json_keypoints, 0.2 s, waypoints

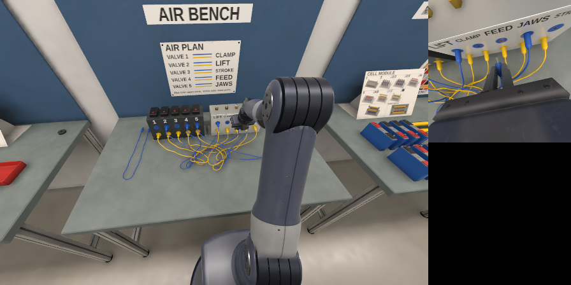R 632 -53 119, 50 5 -86, 9 -100 0, 12. Base. Camera 21 144 657, 69 -8 -72, -11 -99 0
{"arm": {"points": [572.0, -58.5, 222.4, 630.7, -37.1, 118.7, 633.6, -69.0, 118.7]}, "base": [0.0, 0.0, 0.000]}

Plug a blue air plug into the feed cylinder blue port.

{"arm": {"points": [601.8, -65.1, 211.7, 662.4, -55.5, 108.0, 662.3, -76.1, 108.1]}, "base": [0.2, -0.5, 0.000]}
